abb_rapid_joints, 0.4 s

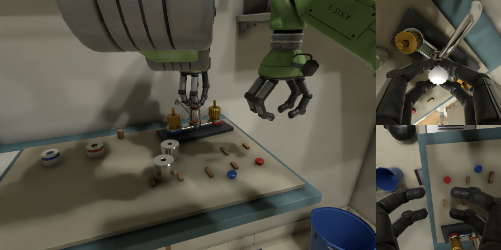R joints -15 -44 85 75 111 158 36, 383 -119 138, 0 0 -100, 0 100 0, 35, tips 19 -26 131, 18 25 131, -18 24 130, -18 -25 131. L joints -20 32 30 45 50 -135 -153, 607 10 119, 0 0 -100, 73 -68 0, 7, tips 20 11 145, 18 -12 145, -18 -10 145, -18 10 145. Torso joints 784. Base. Camera -35 187 336, 89 -21 -41, -24 -97 -3
T_ROB_R: MoveAbsJ [-14.6,-43.8,84.9,75.5,111.1,158.2,35.6], vmax, fine, tool0;
T_ROB_R: g_MoveTo 35.0;
T_ROB_R: Set_thumb [18.9,-25.8,131.2];
T_ROB_R: Set_index [18.4,25.3,131.0];
T_ROB_R: Set_middle [-18.4,24.4,130.1];
T_ROB_R: Set_ring [-18.4,-25.1,130.8];
T_ROB_L: MoveAbsJ [-19.6,31.8,29.8,44.8,50.5,-135.0,-152.9], vmax, fine, tool0;
T_ROB_L: g_MoveTo 6.6;
T_ROB_L: Set_thumb [19.7,10.5,144.9];
T_ROB_L: Set_index [18.4,-12.1,145.2];
T_ROB_L: Set_middle [-18.4,-9.5,144.7];
T_ROB_L: Set_ring [-18.4,10.1,144.5];
Set_torso [784.3];
Set_base [0.0,0.0,0.0];

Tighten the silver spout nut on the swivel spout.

T_ROB_R: MoveAbsJ [-14.6,-43.9,84.9,75.5,111.1,158.2,35.6], vmax, fine, tool0;
T_ROB_R: g_MoveTo 35.3;
T_ROB_R: Set_thumb [18.9,-25.7,131.2];
T_ROB_R: Set_index [18.4,25.1,130.9];
T_ROB_R: Set_middle [-18.4,23.9,130.0];
T_ROB_R: Set_ring [-18.4,-25.4,130.9];
T_ROB_L: MoveAbsJ [-19.7,31.5,31.3,43.4,50.0,-134.6,-144.6], vmax, fine, tool0;
T_ROB_L: g_MoveTo 11.2;
T_ROB_L: Set_thumb [19.7,12.2,145.0];
T_ROB_L: Set_index [18.4,-14.9,145.5];
T_ROB_L: Set_middle [-18.4,-11.8,144.9];
T_ROB_L: Set_ring [-18.4,13.0,144.8];
Set_base [0.2,-0.1,0.0];
